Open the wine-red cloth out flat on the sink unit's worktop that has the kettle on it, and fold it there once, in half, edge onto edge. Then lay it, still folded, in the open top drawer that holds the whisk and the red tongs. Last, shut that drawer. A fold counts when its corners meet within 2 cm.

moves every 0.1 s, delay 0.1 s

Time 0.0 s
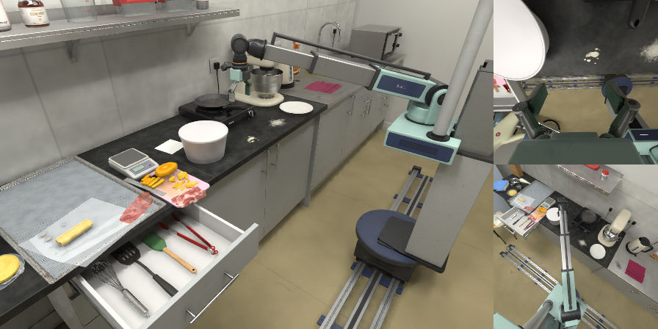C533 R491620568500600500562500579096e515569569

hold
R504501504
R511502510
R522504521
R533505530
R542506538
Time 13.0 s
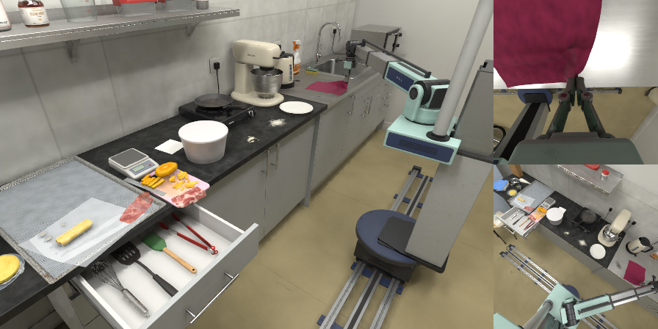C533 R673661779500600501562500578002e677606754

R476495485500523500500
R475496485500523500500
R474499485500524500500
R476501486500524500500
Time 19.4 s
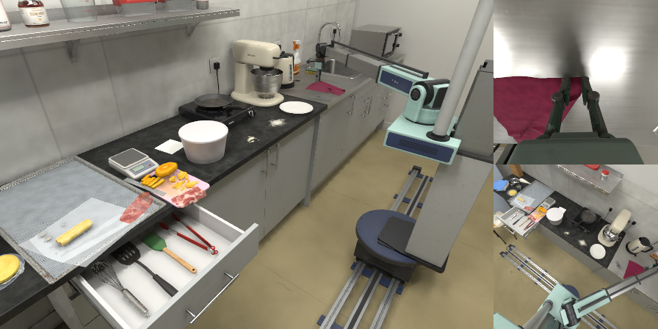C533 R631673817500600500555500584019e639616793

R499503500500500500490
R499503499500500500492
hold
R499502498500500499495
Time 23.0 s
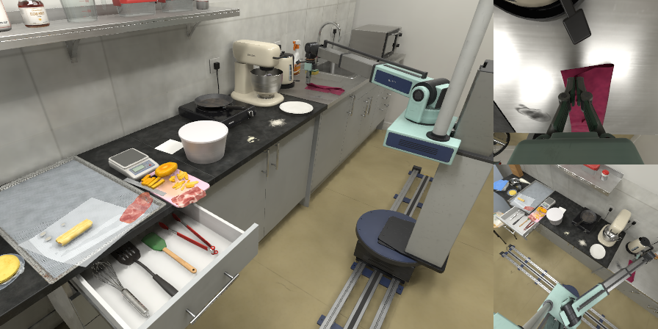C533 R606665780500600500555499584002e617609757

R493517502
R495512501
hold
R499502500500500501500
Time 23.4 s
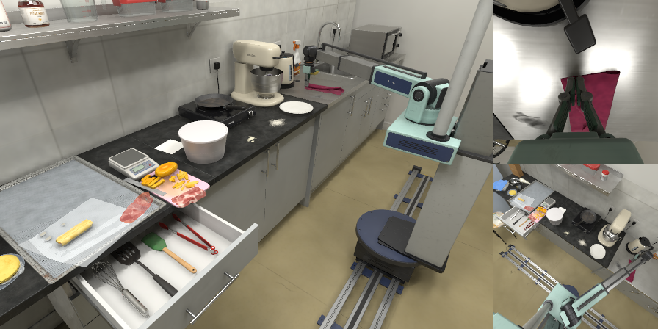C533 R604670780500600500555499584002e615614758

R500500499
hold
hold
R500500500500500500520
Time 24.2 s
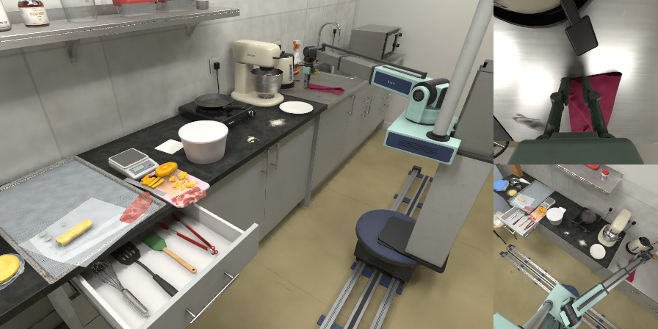C533 R603671780500600500555500584022e615614758

R493500489
R491500485
R490501484
R492505487
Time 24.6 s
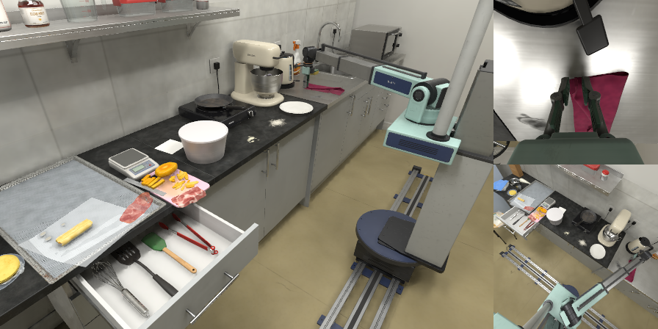C533 R601671777500600500555500584022e614614755

R494508491
R496508495
R498503498
R499494499
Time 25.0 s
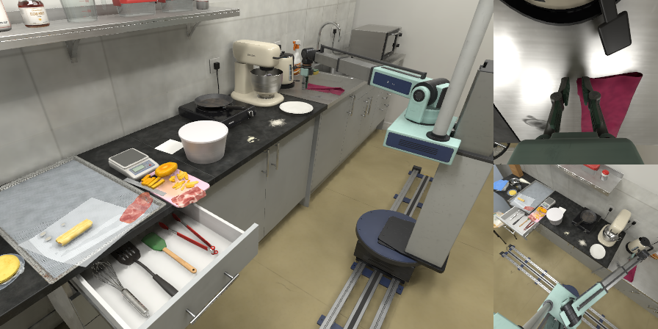C533 R599672773500600501555500583022e612616751

R501485500
R507475497500502500500
R516471493500506500500
R524477490500512500500
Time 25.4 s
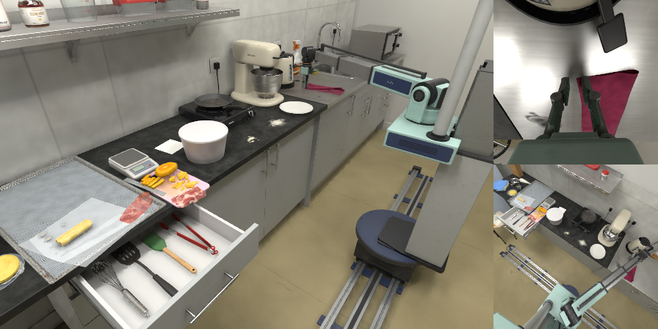C533 R599669773500600501555500583022e612612751

R529484488500518500500
R534491486500522500500
R538494484499523500500
R541495483499524500500
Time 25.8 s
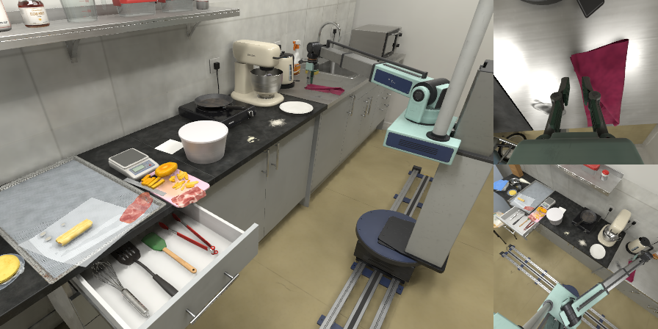C533 R608662769500600501569500572022e620607747

R542495483500524500500
R540496484500524500500
R539497483500523500505
R541499481500523500500
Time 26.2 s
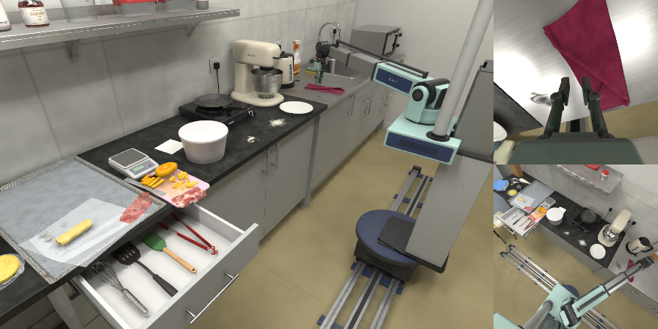C533 R624660763500600500588500548022e636605740

R545502478500523499511
R545505476500522499500
R542507477500520500500
R532507481500516500503
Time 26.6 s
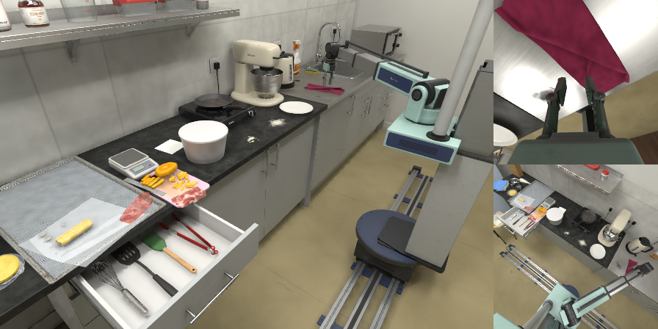C533 R637661757500600501597500526033e646606734

R523505487500511500500
R513504492499507500500
R507502496
R504501498
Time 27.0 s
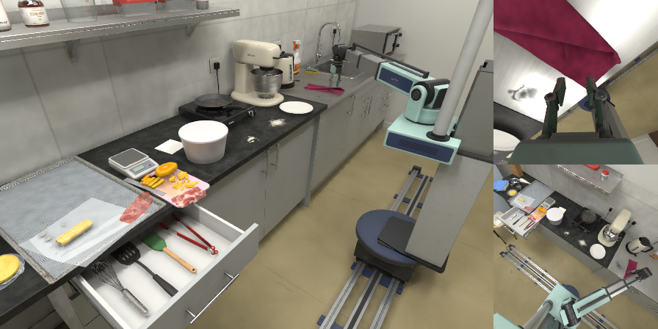C533 R646663752500600501599500511036e654608728

hold
hold
hold
R497504504500501499497
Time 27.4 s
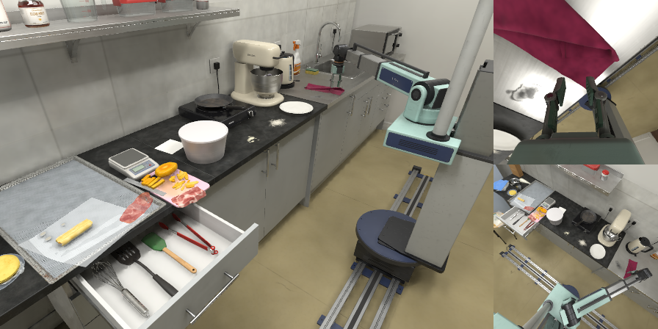C533 R647663751500600500600500509036e655608728

R494509509500503499493
R489514515500505500500
R487517518500506500500
R488516519500505500500
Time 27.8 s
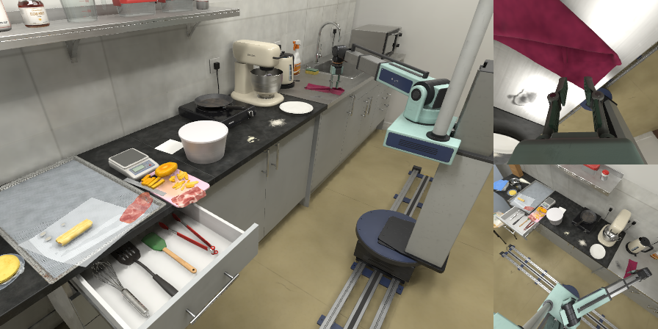C533 R645665754500600500600500507029e654610730

R491513518501504500500
R495509517
R498507515500501500493
R499506510500500500500
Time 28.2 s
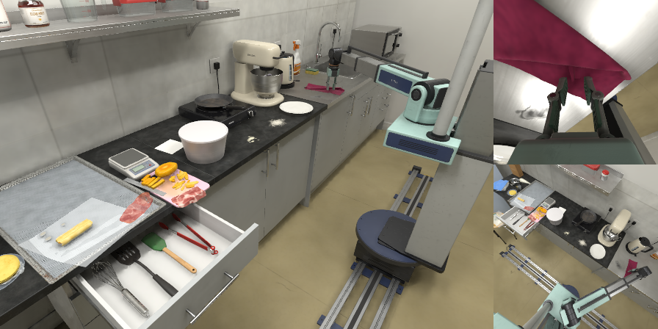C533 R642670760500600500600500502029e650614736

R500507505500500500481
R500505502
R500503501500500500486
hold
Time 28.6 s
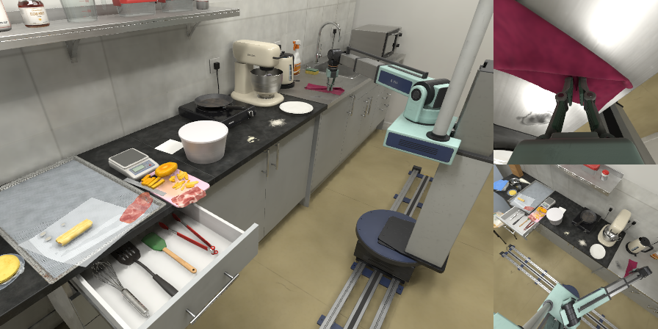C533 R641672762500600500600500501010e650616739

R500500499
R500499499
R500499500
hold
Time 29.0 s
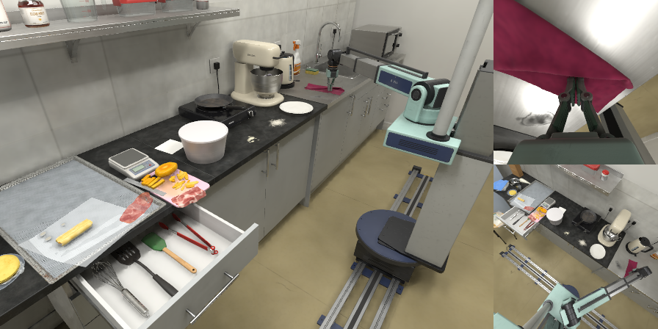C533 R641672762500600500600500502002e650616739

R500500500
hold
hold
R503496497500495500500
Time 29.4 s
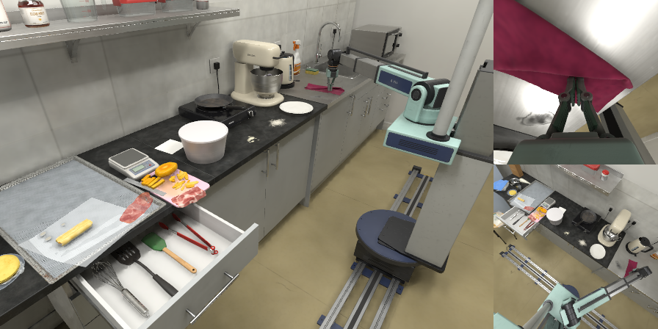C533 R641672762500600500600500502002e650616739

R506492494500489500500
R510487490500484500500
R512486488500480500500
R513488487500479500500
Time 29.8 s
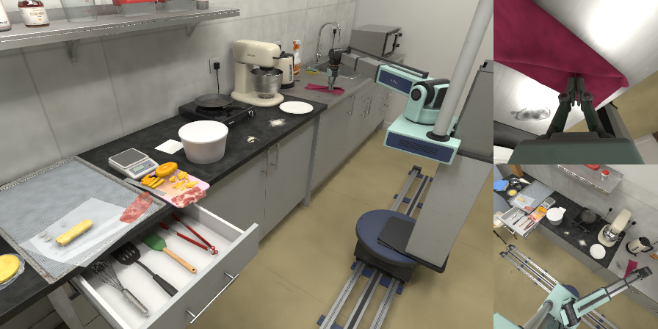C533 R643669760500600500599500514002e652613736

R514491486500478500500
R513495487500478500500
R512497488500477500500
R510500490500477500500
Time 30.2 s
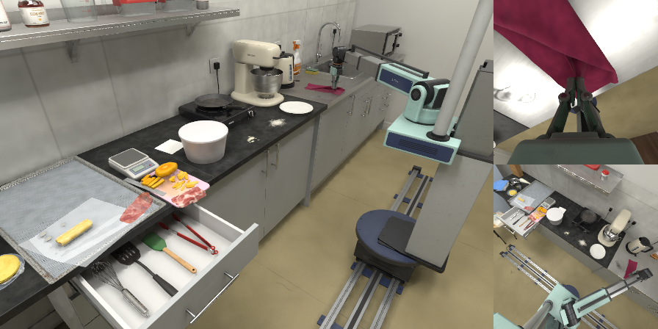C533 R647667756500600500594500535002e656611733

R510502490500478500500
R511503489500478500500
R511504488500478500500
R512504488500478500500
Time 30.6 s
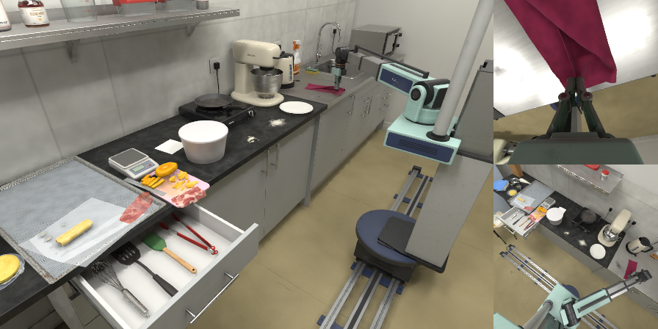C533 R651667753500600500581500558002e659611729

R511505489500478500500
R510504491500481500500
R508504493500485500500
R505502495500490500500
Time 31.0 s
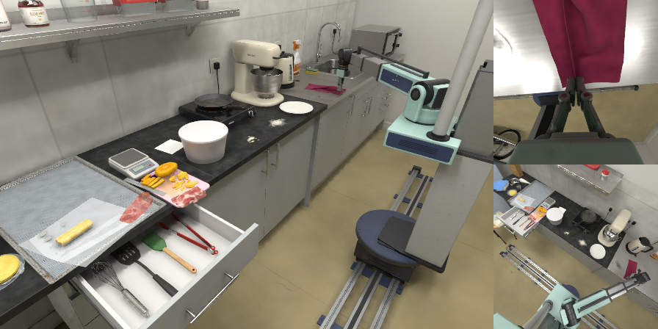C533 R655668749500600500564500577002e663612725

R503502497500494500500
hold
hold
hold
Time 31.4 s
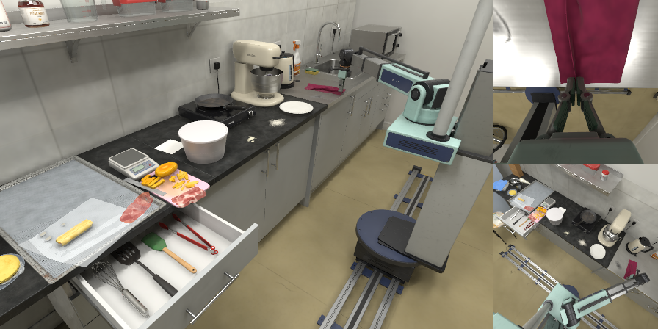C533 R656669748500600500557500582002e664613724

hold
R497502496
R493504493
R491506490
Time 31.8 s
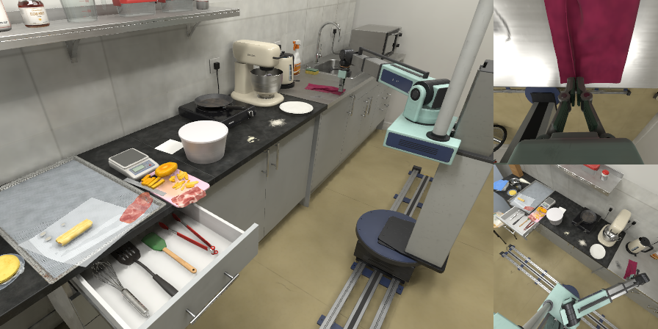C533 R656669748500600500557500582002e664613724

R491506491
R494505494
hold
hold
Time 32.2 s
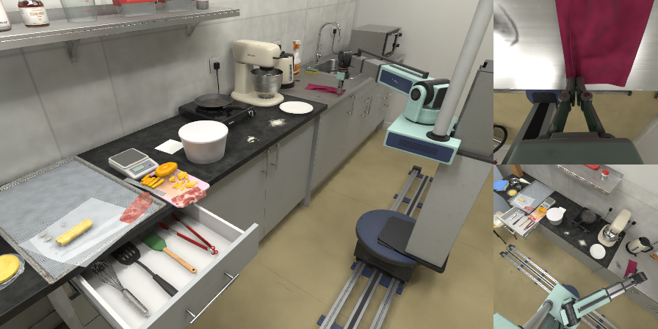C533 R653671745500600500557500582002e661615721

hold
R499499499500500500520
hold
R499500498
